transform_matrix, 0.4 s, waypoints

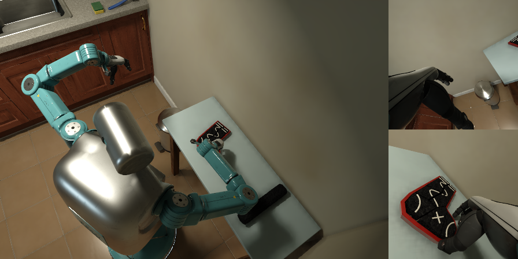R 505 -172 837, 0 0 -100, 98 -22 0, 44, tips 15 6 124, 15 87 125, 6 43 74. L 431 368 1130, 0 0 -100, -100 0 0, 96, tips 15 12 123, 21 -106 124, 4 -106 125. Base. Camera -90 -367 2055, 45 25 -86, 58 -82 6
right matrix: 0.221 0.975 0.001 0.505 0.975 -0.221 -0.003 -0.172 -0.002 0.002 -1.000 0.837; gripper: 0.044; thumb: 0.015 0.006 0.124; index: 0.015 0.087 0.125; middle: 0.006 0.043 0.074
left matrix: 0.001 -1.000 0.000 0.431 -1.000 -0.001 0.000 0.368 0.000 0.000 -1.000 1.130; gripper: 0.096; thumb: 0.015 0.012 0.123; index: 0.021 -0.106 0.124; middle: 0.004 -0.106 0.125
base: 0.000 0.000 0.000

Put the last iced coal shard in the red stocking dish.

right matrix: 0.221 0.975 0.001 0.498 0.975 -0.221 -0.003 -0.172 -0.002 0.002 -1.000 0.884; gripper: 0.059; thumb: 0.015 -0.006 0.124; index: 0.015 0.100 0.125; middle: 0.006 0.043 0.073
left matrix: 0.001 -1.000 0.000 0.431 -1.000 -0.001 0.001 0.368 -0.001 0.000 -1.000 1.130
